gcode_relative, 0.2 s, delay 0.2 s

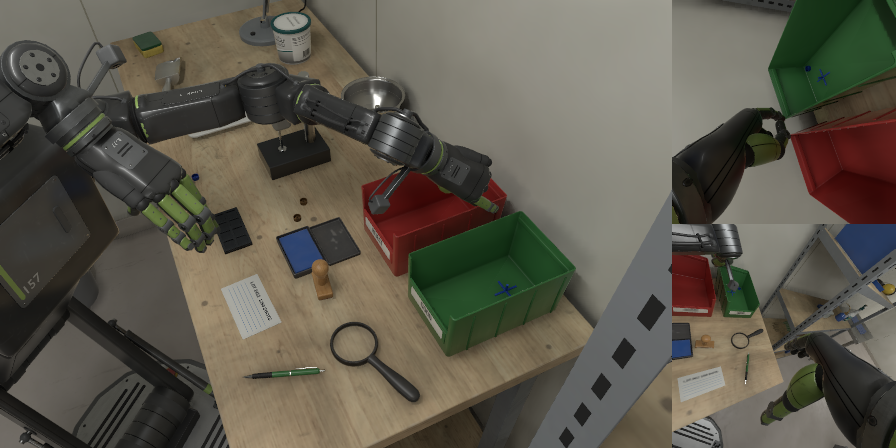R 360 31 1256, 0 0 -100, 100 0 0, 96, tips 15 -12 123, 21 106 124, 4 106 125, -13 107 122, -28 104 102. L 681 397 1081, 2 73 -68, -96 20 19, 0, tips 33 -78 94, 29 -110 121, 6 -40 64, -10 -37 59, -22 -38 55. Camera 757 -324 1754, -28 61 -74, 93 37 -5

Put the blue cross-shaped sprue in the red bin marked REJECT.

T1 G91 G1 X0.1 Y-0.3 Z0.0
T2 G91 G1 X15.7 Y-18.7 Z-2.4 A2.3 B1.4 C-2.3 S0.0
